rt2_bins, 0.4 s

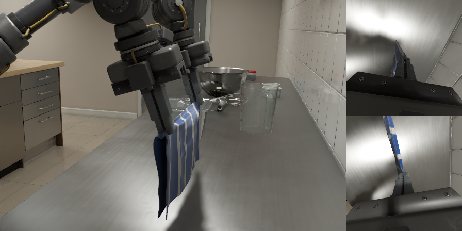R 597 91 165, 31 10 -95, 95 -4 31, 3. L 608 333 163, 31 -2 -95, 95 -4 31, 4. Camera 734 -473 324, -21 95 -24, 97 22 3

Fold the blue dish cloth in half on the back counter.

0 106 129 100 128 117 129 243 105 129 101 127 117 128 242
